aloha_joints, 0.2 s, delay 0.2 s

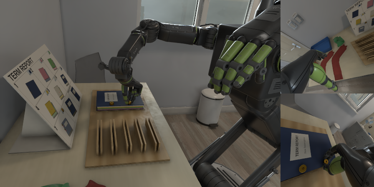R joints 95 22 -115 72 -71 105 10, 472 -206 50, 1 0 -100, -80 -60 -1, 12, tips 15 33 124, 24 58 125, 6 60 125, -10 42 57, -22 41 52. L joints 88 60 -42 112 77 -108 42, 443 298 341, 0 0 -100, -100 0 0, 96, tips 15 12 123, 21 -106 124, 4 -106 125, -13 -107 122, -28 -104 102. Torso joints 329. Base. Camera 760 540 466, -38 -82 -43, -92 39 6
[1.538, 1.042, -0.742, 1.955, 1.342, -1.888, 0.739, 1.00, 0.015, 0.012, 0.123, 0.021, -0.106, 0.124, 0.004, -0.106, 0.125, -0.013, -0.107, 0.122, -0.028, -0.104, 0.102, 1.662, 0.383, -2.013, 1.265, -1.248, 1.839, 0.181, 0.12, 0.015, 0.033, 0.124, 0.024, 0.058, 0.125, 0.006, 0.060, 0.125, -0.010, 0.042, 0.057, -0.022, 0.041, 0.052, 0.329, 0.000, 0.000, 0.000]

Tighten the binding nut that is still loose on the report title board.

[1.537, 1.042, -0.741, 1.954, 1.342, -1.886, 0.738, 1.00, 0.015, 0.012, 0.123, 0.021, -0.106, 0.124, 0.004, -0.106, 0.125, -0.013, -0.107, 0.122, -0.028, -0.104, 0.102, 1.650, 0.385, -2.002, 1.228, -1.210, 1.844, 0.242, 0.21, 0.015, 0.028, 0.124, 0.024, 0.063, 0.126, 0.006, 0.066, 0.125, -0.010, 0.041, 0.057, -0.021, 0.041, 0.052, 0.329, 0.000, 0.000, 0.000]
